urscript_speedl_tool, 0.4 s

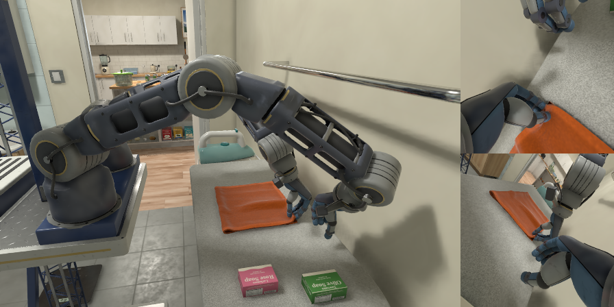R 213 393 531, -1 100 5, -18 -5 98, 33, tips 12 17 105, 18 63 105, 3 63 106, -10 63 102. L 183 453 677, -21 98 0, -98 -21 -1, 5, tips 14 -29 105, 17 -47 106, 3 -45 107, -11 -41 103. Camera 1355, 0 36 93, 100 1 0

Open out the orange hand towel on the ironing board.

speedl(in_tool([0.000, 0.000, 0.000, 0.00, 0.00, 0.00]), a=5) # right
rq_move(149) # right
set_thumb([0.000, 0.000, 0.000]) # right
set_index([0.000, 0.000, 0.000]) # right
set_middle([0.000, 0.000, 0.000]) # right
set_ring([0.000, 0.000, 0.000]) # right
speedl(in_tool([-0.010, 0.073, -0.045, 0.00, 0.00, 0.00]), a=5) # left
rq_move(255) # left
set_thumb([0.001, -0.005, -0.002]) # left
set_index([0.001, 0.004, 0.000]) # left
set_middle([0.002, 0.007, 0.001]) # left
set_ring([0.000, 0.000, 0.000]) # left
